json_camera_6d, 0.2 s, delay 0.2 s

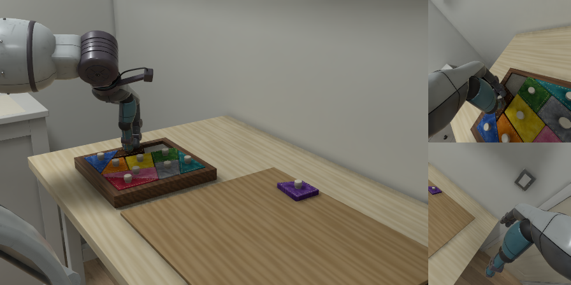R 305 15 477, 1 93 36, 73 -25 64, 119, tips 21 -13 152, 30 130 154, 6 130 155. L -199 -1 1190, 4 94 34, -3 34 -94, 5, tips 21 -42 153, 34 -66 155, 9 -69 155. Base. Camera 476, -1 -93 -36
{"right": {"position": [0.305, 0.015, 0.477], "rotation": [-0.684, -0.252, 0.685, 0.730, -0.252, 0.636], "gripper": 0.119, "thumb": [0.021, -0.013, 0.152], "index": [0.030, 0.130, 0.154], "middle": [0.006, 0.130, 0.155]}, "left": {"position": [-0.199, -0.001, 1.190], "rotation": [0.999, -0.025, -0.037, -0.026, 0.345, -0.938], "gripper": 0.005, "thumb": [0.021, -0.042, 0.153], "index": [0.034, -0.066, 0.155], "middle": [0.009, -0.069, 0.155]}, "base": [0.000, 0.000, 0.000]}

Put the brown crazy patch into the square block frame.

{"right": {"position": [0.305, 0.015, 0.477], "rotation": [-0.684, -0.252, 0.684, 0.729, -0.253, 0.636], "gripper": 0.119, "thumb": [0.021, -0.013, 0.152], "index": [0.030, 0.130, 0.154], "middle": [0.006, 0.130, 0.155]}, "left": {"position": [-0.201, 0.004, 1.190], "rotation": [1.000, -0.005, -0.025, -0.021, 0.361, -0.932], "gripper": 0.002, "thumb": [0.021, -0.043, 0.153], "index": [0.034, -0.066, 0.155], "middle": [0.009, -0.068, 0.155]}, "base": [0.000, 0.000, 0.000]}
